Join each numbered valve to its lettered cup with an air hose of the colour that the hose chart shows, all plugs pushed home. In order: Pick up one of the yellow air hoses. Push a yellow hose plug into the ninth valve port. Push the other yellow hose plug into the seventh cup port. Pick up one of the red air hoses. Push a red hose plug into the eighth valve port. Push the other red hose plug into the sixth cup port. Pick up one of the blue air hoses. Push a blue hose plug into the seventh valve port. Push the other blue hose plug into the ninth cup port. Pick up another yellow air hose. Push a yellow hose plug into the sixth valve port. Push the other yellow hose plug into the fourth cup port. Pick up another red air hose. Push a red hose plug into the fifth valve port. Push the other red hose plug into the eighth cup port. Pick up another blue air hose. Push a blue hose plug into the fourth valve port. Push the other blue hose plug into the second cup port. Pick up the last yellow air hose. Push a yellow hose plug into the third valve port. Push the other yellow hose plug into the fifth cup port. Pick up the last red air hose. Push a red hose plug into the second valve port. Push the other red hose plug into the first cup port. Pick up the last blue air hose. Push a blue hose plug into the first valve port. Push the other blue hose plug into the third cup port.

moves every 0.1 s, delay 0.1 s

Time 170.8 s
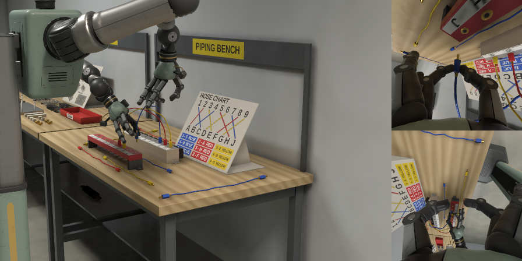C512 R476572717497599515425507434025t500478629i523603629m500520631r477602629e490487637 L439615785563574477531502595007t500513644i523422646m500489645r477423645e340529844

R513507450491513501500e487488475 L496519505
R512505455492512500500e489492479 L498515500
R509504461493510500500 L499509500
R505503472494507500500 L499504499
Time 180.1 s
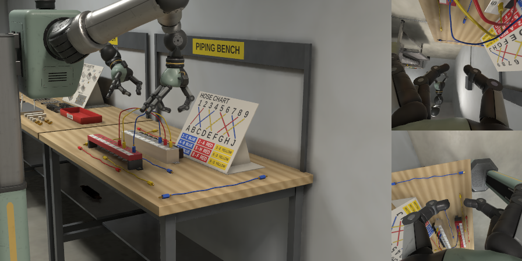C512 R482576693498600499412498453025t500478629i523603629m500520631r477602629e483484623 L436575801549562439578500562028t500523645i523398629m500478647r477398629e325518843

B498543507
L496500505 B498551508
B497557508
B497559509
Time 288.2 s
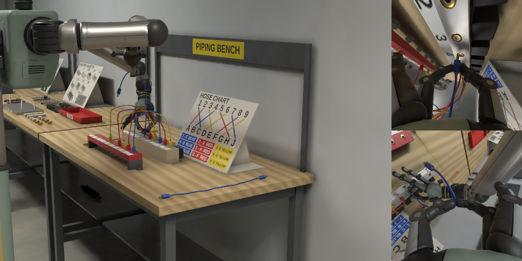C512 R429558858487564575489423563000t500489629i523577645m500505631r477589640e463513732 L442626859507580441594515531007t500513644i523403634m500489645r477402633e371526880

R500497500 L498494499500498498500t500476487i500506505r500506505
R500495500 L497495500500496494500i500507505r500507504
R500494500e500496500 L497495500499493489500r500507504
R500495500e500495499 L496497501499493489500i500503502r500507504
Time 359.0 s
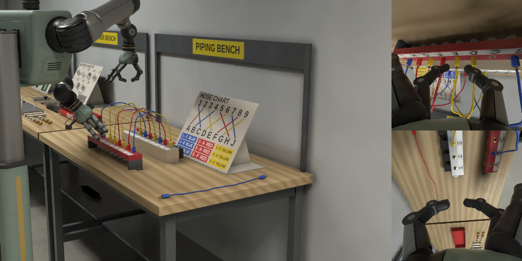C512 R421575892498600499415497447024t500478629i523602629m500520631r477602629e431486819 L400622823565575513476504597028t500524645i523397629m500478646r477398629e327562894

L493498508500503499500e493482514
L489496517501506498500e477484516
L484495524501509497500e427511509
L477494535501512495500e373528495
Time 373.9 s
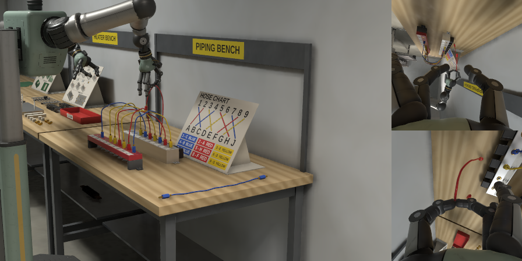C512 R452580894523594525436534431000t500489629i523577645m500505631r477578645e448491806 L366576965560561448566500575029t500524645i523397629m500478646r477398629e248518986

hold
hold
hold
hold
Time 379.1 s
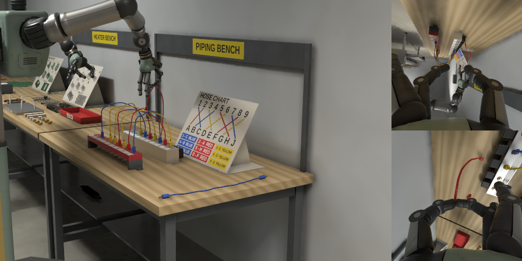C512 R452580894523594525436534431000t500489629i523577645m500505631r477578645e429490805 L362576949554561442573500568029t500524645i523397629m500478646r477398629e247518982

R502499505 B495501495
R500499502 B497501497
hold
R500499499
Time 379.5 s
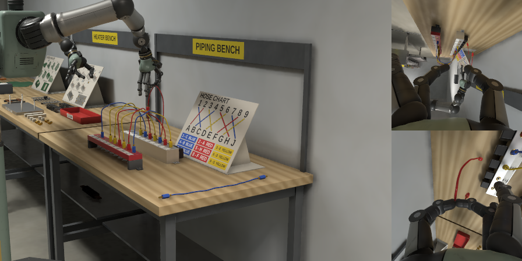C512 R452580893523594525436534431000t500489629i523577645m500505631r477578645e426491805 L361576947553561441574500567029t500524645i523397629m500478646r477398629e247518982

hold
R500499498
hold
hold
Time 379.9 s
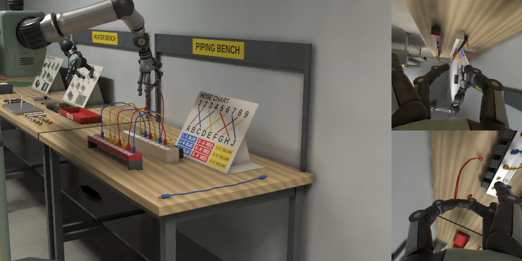C512 R452580893523594525436534431000t500489629i523577645m500505631r477578645e426491805 L361576947553561441574500567029t500524645i523397629m500478646r477398629e247518982

hold
hold
hold
hold
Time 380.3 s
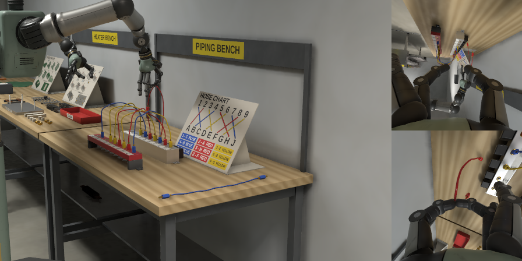C512 R452580893523594525436534431000t500489629i523577645m500505631r477578645e426491805 L361576947553561441574500567029t500524645i523397629m500478646r477398629e247518982

hold
hold
R498499495 L503503495501501500500
R495498492 L509507491
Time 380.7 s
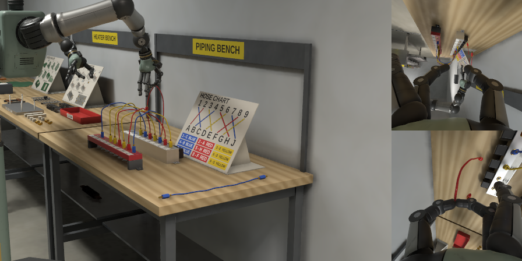C512 R452580893523594525436534431000t500489629i523577645m500505631r477578645e426491805 L361576947553561441574500567029t500524645i523397629m500478646r477398629e247518982

R494498488 L516513485501503501500
R493498485 L523519480503504502500
R493498486 L530525475504505502500
R495498490 L534528471504506502500
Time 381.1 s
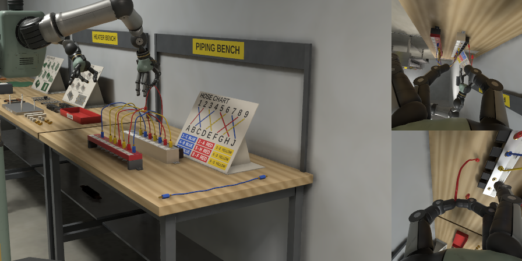C512 R449580889524594525436534431000t500489629i523577645m500505631r477578645e426490800 L368582942549564441577499564029t500524645i523397629m500478646r477398629e257520985

R497498495 L535528469503506502500
R498496497 L535527468503505502500
R499493498 L535525467504504502500e558510498
R499491499 L534523467504504502500
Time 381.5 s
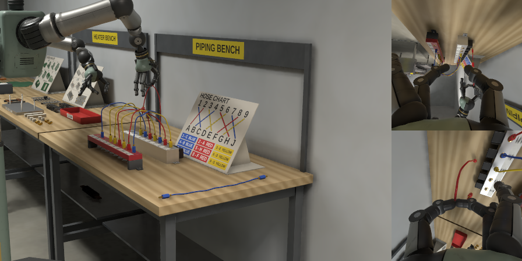C512 R448579887523594525436534431000t500489629i523577645m500505631r477578645e426490798 L384595929542568440583499557029t500524645i523397629m500478646r477398629e281527988

R498488499 L534521466503504501500
R498486498500499500500 L534521465502504501500
R496482498501498500500 L535522465503504502500
R494480498501497499500 L535522465503503502500
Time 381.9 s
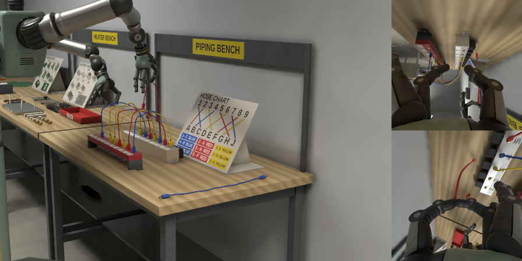C512 R448574886523594525436534431000t500489629i523577645m500505631r477578645e425488797 L399605915536572440586499551029t500524645i523397629m500478646r477398629e305532984

R491478498501495498500 L534520465503503501500
R488477497502494498500 L532518465503504501500
R486477497503492498500e495491486 L527512466503504501500
R485479497504490498500 L522505470502502501500
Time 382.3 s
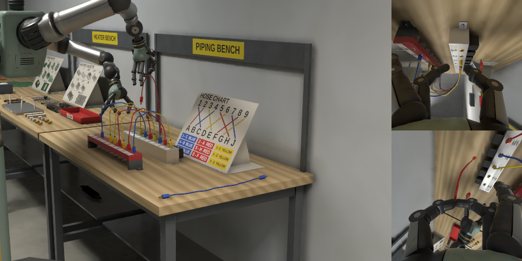C512 R445565886524593529442537428000t500489629i523577645m500505631r477578645e423484792 L414615900530575441589500545029t500524645i523397629m500478646r477398629e327537972

R482480497504489497500 L515500477501501500500
R480482497504488497500 L508498486501501500500
R478484498505486497500 L502498494
R477486497506484497500
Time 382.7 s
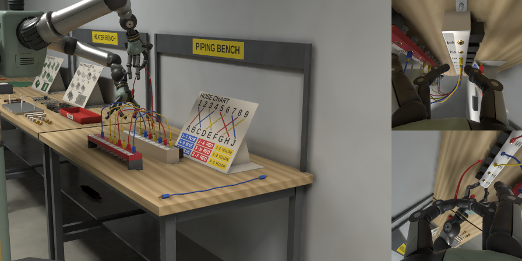C512 R438557884522590538456544422000t500489629i523577645m500505631r477578645e421482784 L422616889527577442591500542029t500524645i523397629m500478646r477398629e338538964

R477490496507484498500 L498499500
R478494495507484498500
R479497495507484498500
R480499494507484499500
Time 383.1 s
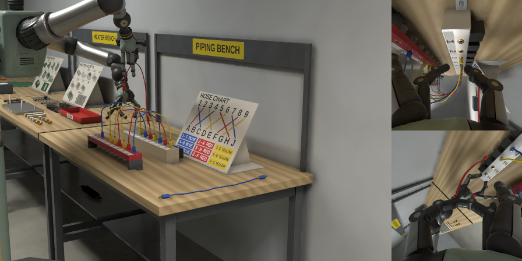C512 R428553883515585551477553419000t500489629i523577645m500505631r477578645e419486772 L422616889527577442591500542029t500524645i523397629m500478646r477398629e338538964

R481501494506485500500
R483503495506487500500e495513481
R486505495505488500500
R487507495504490500500
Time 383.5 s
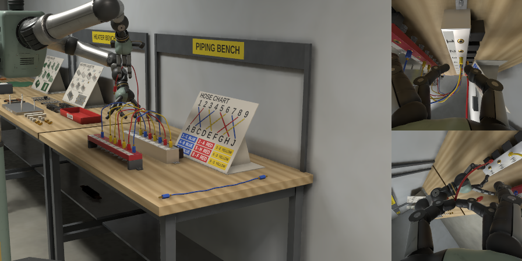C512 R421553881503579561496561421000t500489629i523577645m500505631r477578645e417493762 L422616889527577442591500542029t500524645i523397629m500478646r477398629e338538964

R489509496504492500500
R491510496503493500500
R493510496502494500500
R495510497502496501500
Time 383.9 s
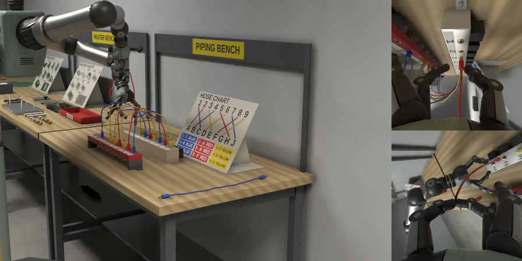C512 R416557879495575565506566425000t500489629i523577645m500505631r477578645e415498757 L422616889527577442591500542029t500524645i523397629m500478646r477398629e338538964

R496509499
R498508500500499500500
R498506500
R498505500
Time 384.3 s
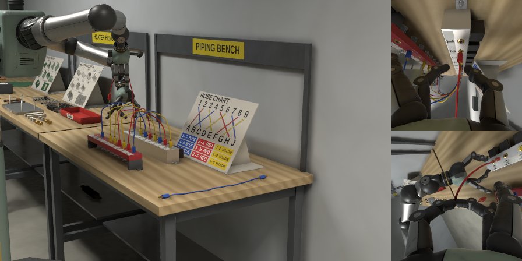C512 R415562878491574566509567426000t500489629i523577645m500505631r477578645e415501755 L422616889527577442591500542029t500524645i523397629m500478646r477398629e338538964

R498503500
R498501500
R498500500
hold
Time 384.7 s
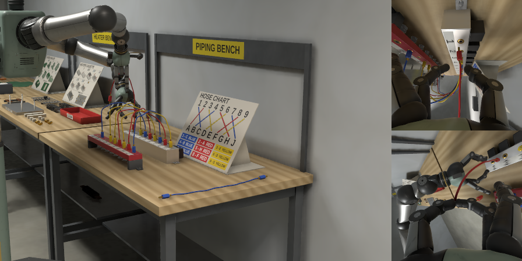C512 R415564878491574566509567426000t500489629i523577645m500505631r477578645e415502755 L422616889527577442591500542029t500524645i523397629m500478646r477398629e338538964

hold
hold
hold
hold
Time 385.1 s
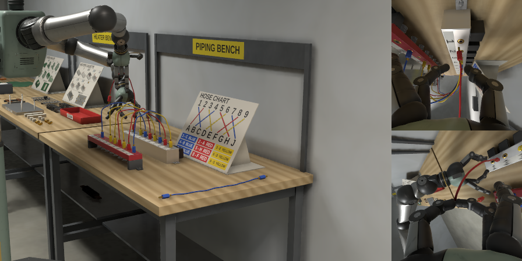C512 R415564878491574566509567426000t500489629i523577645m500505631r477578645e415502755 L422616889527577442591500542029t500524645i523397629m500478646r477398629e338538964

hold
hold
hold
R498499502 L498499501
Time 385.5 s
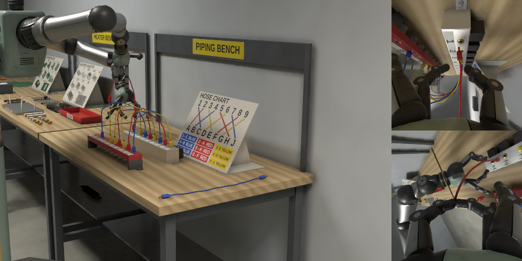C512 R415564878491574566509567426000t500489629i523577645m500505631r477578645e415502755 L422616889527577442591500542029t500524645i523397629m500478646r477398629e338538964

L498499502
hold
hold
L498499500
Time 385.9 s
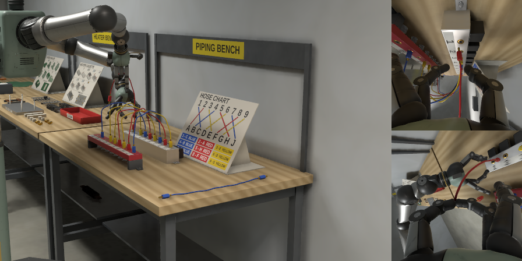C512 R415564878491574566509567426000t500489629i523577645m500505631r477578645e415501756 L422616889527577442591500542029t500524645i523397629m500478646r477398629e338538964

hold
hold
hold
R498499501
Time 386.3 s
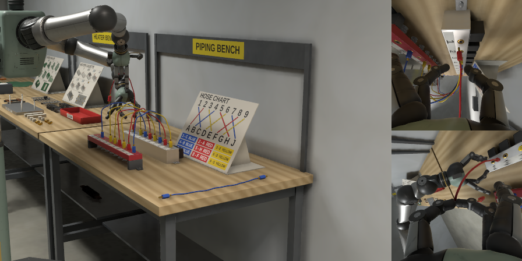C512 R415564878491574566509567426000t500489629i523577645m500505631r477578645e415502756 L422616889527577442591500542029t500524645i523397629m500478646r477398629e338538964

hold
hold
R498499500
hold
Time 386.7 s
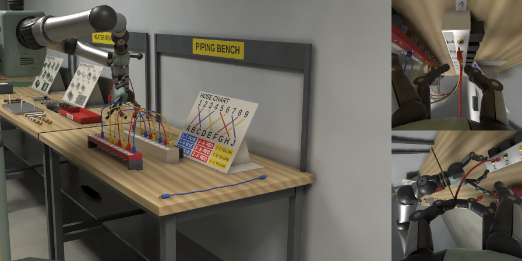C512 R415564878491574566509567426000t500489629i523577645m500505631r477578645e415501756 L422616889527577442591500542029t500524645i523397629m500478646r477398629e338538964

L499500500500499500500
L500502499500496502500
L501506497499492504500
L502510495499487506500
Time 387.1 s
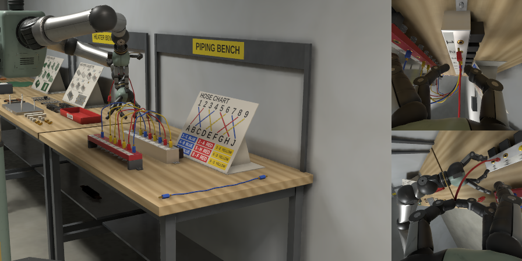C512 R415564878491574566509567426000t500489629i523577645m500505631r477578645e415501756 L422617889528577443589501545029t500524645i523397629m500478646r477398629e338538964

L503512494499486507500
L503511494499488507500e506507491
L504510494499491505500e507505491
L505509492499495502500
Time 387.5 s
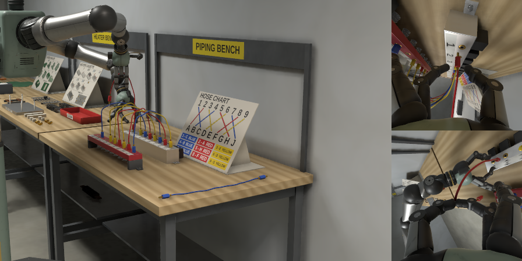C512 R415564878491574566509567426000t500489629i523577645m500505631r477578645e415502756 L424622887530579447579511561029t500524645i523397629m500478646r477398629e340542961

L504507492t500497500m500503500
L503505494t500495500m500506500
L501503496t500495500m500504500
Lt500495500m500505500
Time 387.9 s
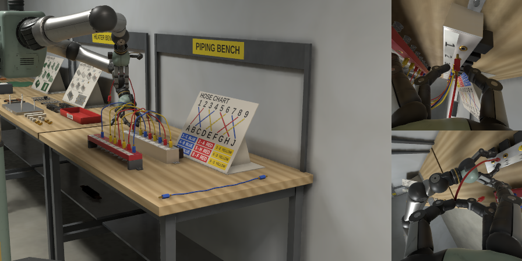C512 R415564878491574566509567426000t500489629i523577645m500505631r477578645e415502756 L427625884531579447576513564024t500522645i523397629m500481646r477398629e342544957

Lt500495500m500505500
Lt500495500
Lt500495500m500505500
Lt500495500m500505500
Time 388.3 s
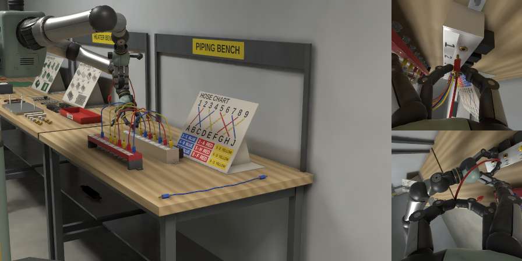C512 R415564878491574566509567426000t500489629i523577645m500505631r477578645e415502756 L427626883531579447576513564013t500516645i523397629m500486646r477398629e342545957

Lt500496499m500505498
Lt500487494i500504504m500520490r500502502
Lt500478488i500506505m500533480r500504504
Lt500475486i500506505m500537476r500506505
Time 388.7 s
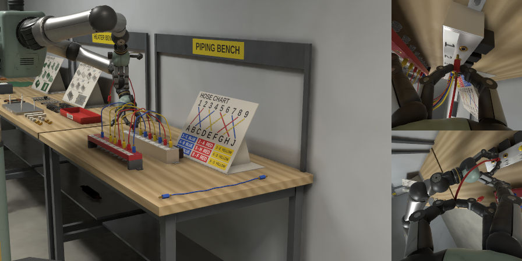C512 R415564878491574566509567426000t500489629i523577645m500505631r477578645e415502756 L427626883531579447576513564008t500514645i523398629m500488646r477398629e342544957

L499497500t500475486i500506505m500537476r500506505
R499498499 L499495500i500506505r500506505
R501497498 L500494498501503498500i500507505r500507505
R502496497 L501495496501508496500i500506504r500507505
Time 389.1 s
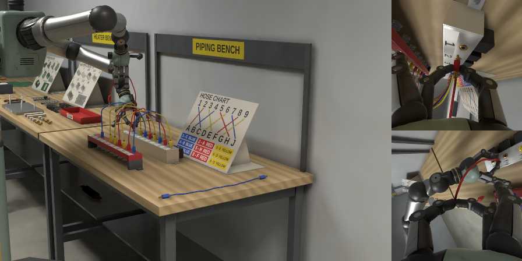C512 R415563878491574566509567426000t500489629i523577645m500505631r477578645e415502755 L427625883531579447576512563006t500512644i523406637m500489646r477405636e343544957

R503496496 L503496494501512494500r500507504
R503496495 L504498493501513493500i500505503r500507504
R502496496 L504499493501512493500i500505503r500507504
R501497498 L502499494501510494500r500507504
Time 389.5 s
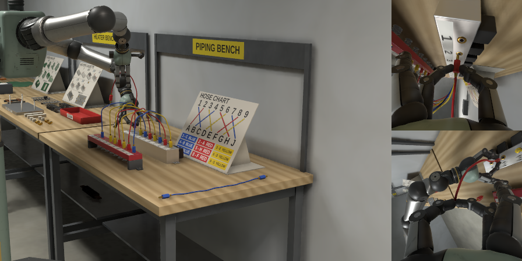C512 R417562876491574566509567426000t500489629i523577645m500505631r477578645e414502754 L429624880529578444586505551006t500512644i523412640m500489646r477413641e345542955

R500498499 L501498497500506496500
Li500503501r500504502
L498499500500501500500
hold
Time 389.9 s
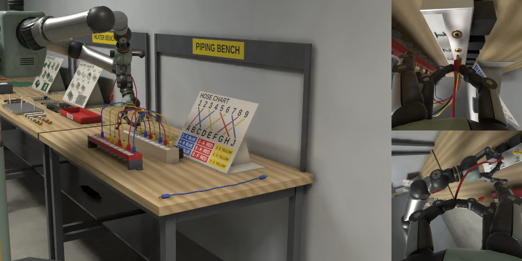C512 R418562876491574566509567426000t500489629i523577645m500505631r477578645e414502753 L430623879528576442591500543006t500512644i523416643m500489646r477420644e346542953

Li500504502r500502501
hold
hold
hold
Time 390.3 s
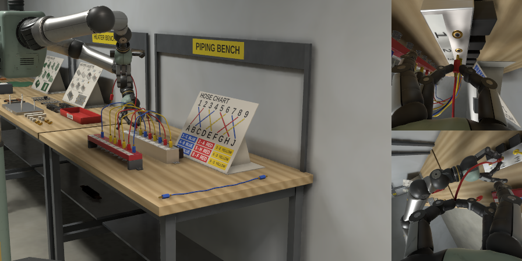C512 R418562876491574566509567426000t500489629i523577645m500505631r477578645e414502753 L430623879527577442591500542006t500512644i523420644m500489646r477422645e347541953

hold
hold
hold
hold
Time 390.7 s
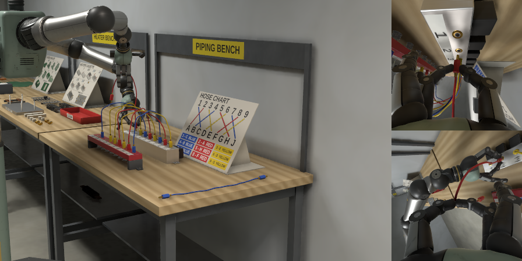C512 R418562876491574566509567426000t500489629i523577645m500505631r477578645e414502753 L430623879527577442591500542006t500512644i523421645m500488646r477422645e347541953

hold
hold
hold
hold
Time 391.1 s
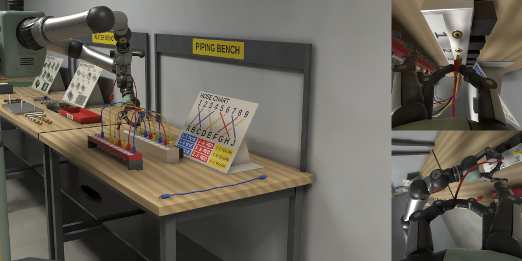C512 R418562876491574566509567426000t500489629i523577645m500505631r477578645e414502753 L430623879527577442591500542006t500512644i523421645m500489646r477422645e347541953

hold
hold
hold
hold
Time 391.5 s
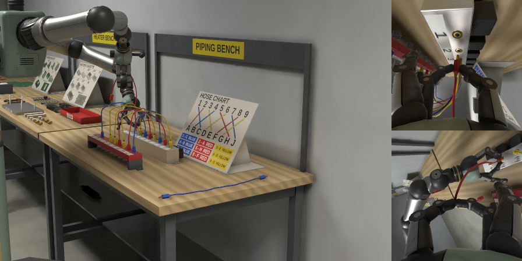C512 R418562876491574566509567426000t500489629i523577645m500505631r477578645e414502753 L430623879527577442591500542006t500512644i523421645m500488646r477422645e347541953

hold
hold
hold
hold
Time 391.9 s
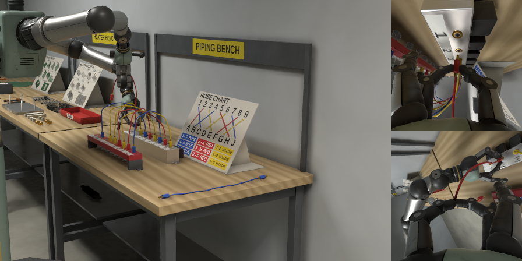C512 R418562876491574566509567426000t500489629i523577645m500505631r477578645e414502753 L430623879527577442591500542006t500512644i523421645m500488646r477422645e347541953

hold
hold
hold
hold
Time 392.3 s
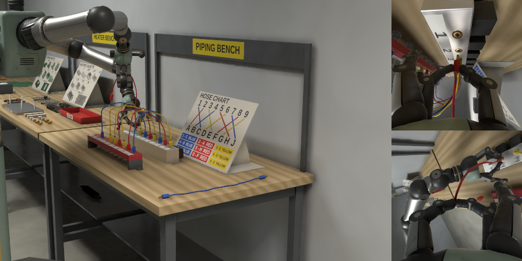C512 R418562876491574566509567426000t500489629i523577645m500505631r477578645e414502753 L430623879527577442591500542006t500512644i523421645m500488646r477422645e347541953

hold
hold
R498500500 L500501502499500502500
R498502500 L501503502498500504500
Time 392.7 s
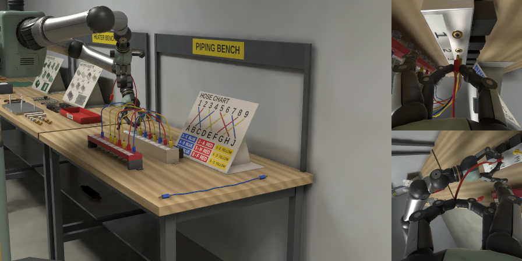C512 R418562876491574566509567426000t500489629i523577645m500505631r477578645e414502753 L430623879527577442591500542006t500512644i523421645m500488646r477422645e347541953

R499504500 L500504501498500503500
R499506500 L499504501
R498506500 L498504501
R498506500e501499502 L498505500
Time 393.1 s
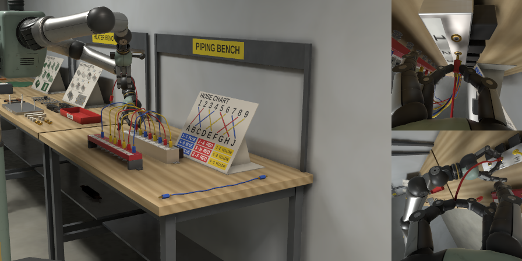C512 R418564875491574566509567426000t500489629i523577645m500505631r477578645e414503753 L431625879524576440591505542006t500512644i523421645m500488646r477422645e348542951

R498506500 L498506500
R498505501 L498507501
R498505500 L498509501
R499504500 L497511501
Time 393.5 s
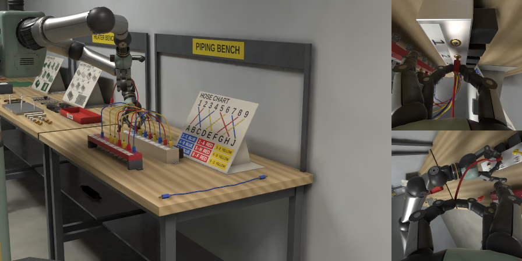C512 R418567875491574566509567426000t500489629i523577645m500505631r477578645e414503753 L430627879524576440591504542006t500512644i523421645m500488646r477422645e348543950

L497512501
L496514502t500477488i500501500
L496515502
hold
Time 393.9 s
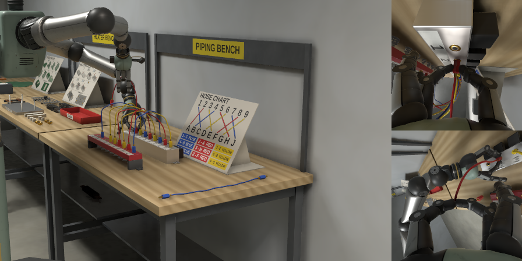C512 R418568875491574566509567426000t500489629i523577645m500505631r477578645e414504753 L430630879525575439591504542006t500512644i523422645m500488646r477422645e348545949

L497508501
L497504501t500482491m500529484
L498502501t500494497m500511496
L498501501t500500499m500501500
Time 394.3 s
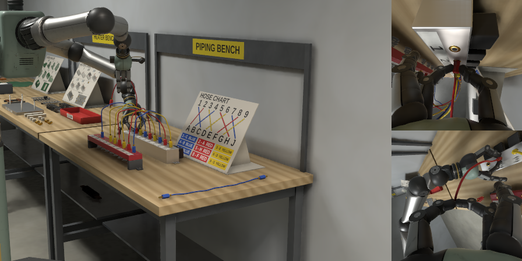C512 R418568875491574566509567426000t500489629i523577645m500505631r477578645e414504753 L430630879524576439591504542006t500512644i523422645m500488646r477422645e348545949

L498500501t500499500m500501500
Lt500499500
L498500500
hold
